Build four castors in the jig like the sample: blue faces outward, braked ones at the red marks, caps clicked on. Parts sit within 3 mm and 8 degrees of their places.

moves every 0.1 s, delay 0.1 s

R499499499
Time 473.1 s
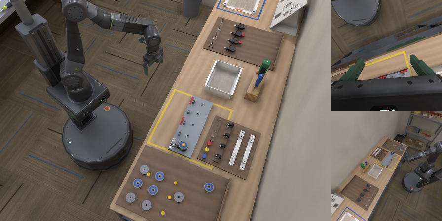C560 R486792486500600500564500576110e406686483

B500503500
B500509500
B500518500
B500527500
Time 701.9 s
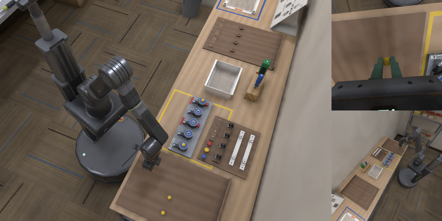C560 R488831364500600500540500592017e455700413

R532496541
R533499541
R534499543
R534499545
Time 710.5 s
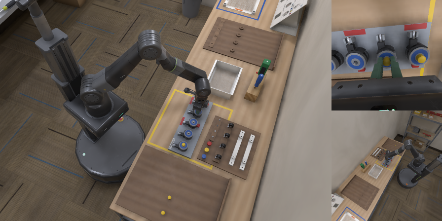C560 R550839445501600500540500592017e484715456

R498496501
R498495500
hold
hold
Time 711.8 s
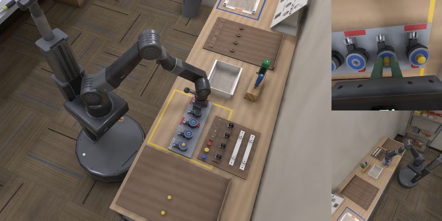C560 R549839445500600500540500592031e484715456

hold
R499498500
R499492500
R499485498
R496479489
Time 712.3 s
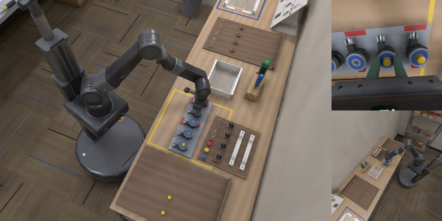C560 R550837445500600500540500592031e483713455

R491477477500500500504
R486482463
R483490453
R480497449
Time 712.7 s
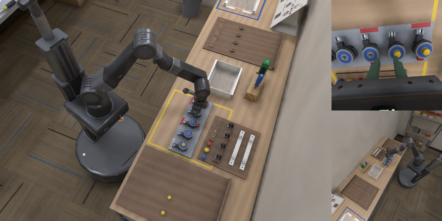C560 R546829432500600500540500592031e478708447

R479499449
R480499449
R480498449
R480496449
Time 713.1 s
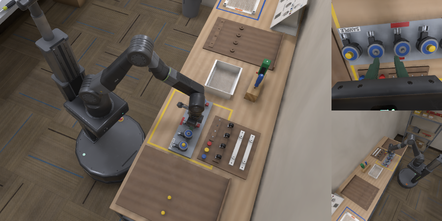C560 R537829410500600500540500592035e475707435

R479495450
R480497450
R482499449
R482502450
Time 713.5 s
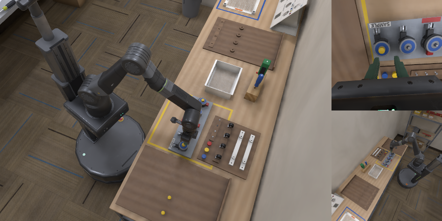C560 R529828387500600500540500592035e471707424

R481503451
R480501451
R480498451
R480497450
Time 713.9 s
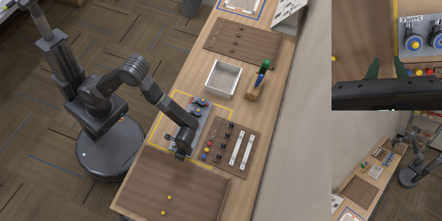C560 R521828365500600500540500592035e469709411

R481498448
R482501448
R482505449
R482511452
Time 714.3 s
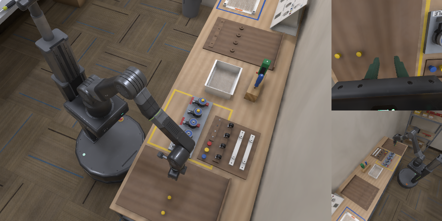C560 R513829342500600500540500592035e467715398

R484518457
R488528469
R492533482
R496527493
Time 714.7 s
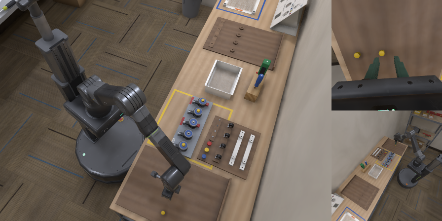C560 R507839325500600500540500592035e468725387

R498516498
R499507501
hold
hold
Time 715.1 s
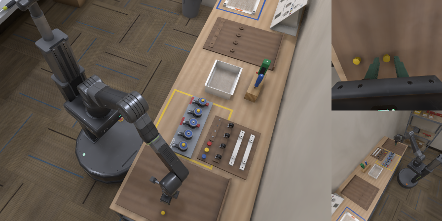C560 R507845324500600500540500592035e469728386

hold
hold
hold
R501499501
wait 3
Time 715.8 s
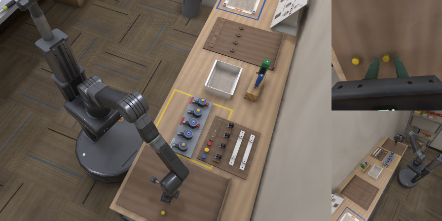C560 R507845324500600500540500592035e469728386

R499505500
R499510499
R500512499
R501509499
